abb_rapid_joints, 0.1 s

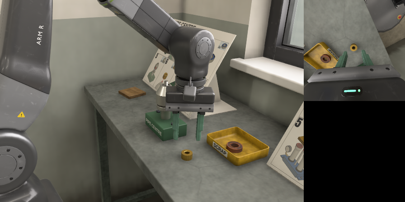R joints 0 27 100 0 53 -51, 468 -66 67, 0 0 -100, -78 63 0, 45. Torso joints 380. Base. Camera 28 -523 425, 54 74 -39, 81 -59 0
MoveAbsJ [0.2,26.8,99.8,0.2,53.5,-51.4], vmax, fine, tool0;
g_MoveTo 44.5;
Set_torso [380.0];
Set_base [0.0,0.0,0.0];

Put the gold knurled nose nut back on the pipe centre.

MoveAbsJ [0.7,30.0,101.6,0.1,48.4,-51.8], vmax, fine, tool0;
Set_base [0.0,-0.2,0.0];
